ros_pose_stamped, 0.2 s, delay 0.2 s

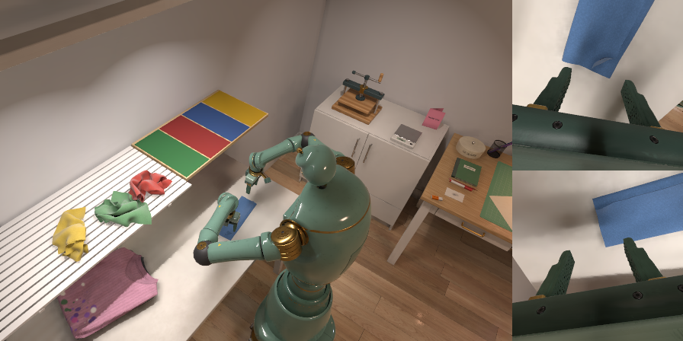R 471 -147 892, 9 0 -100, -9 100 -1, 66. L 428 117 861, 5 -7 -100, -94 -33 -3, 66. Base. Camera -199 963 2302, 36 -61 -70, -82 -57 8
right_pose: {position: {x: 0.4712, y: -0.1469, z: 0.8915}, orientation: {x: -0.046, y: 0.998, z: -0.003, w: 0.044}}
right_gripper: {position: 0.0659}
left_pose: {position: {x: 0.4284, y: 0.1167, z: 0.8606}, orientation: {x: 0.813, y: -0.580, z: 0.043, w: 0.014}}
left_gripper: {position: 0.0665}
base: {forward: 0.0000, left: 0.0000, turn_left: 0.000}

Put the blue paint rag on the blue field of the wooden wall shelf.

right_pose: {position: {x: 0.4716, y: -0.1469, z: 0.8911}, orientation: {x: -0.046, y: 0.998, z: -0.004, w: 0.045}}
left_pose: {position: {x: 0.4313, y: 0.1178, z: 0.8664}, orientation: {x: 0.883, y: -0.467, z: 0.053, w: 0.011}}
base: {forward: 0.0002, left: 0.0000, turn_left: 0.000}
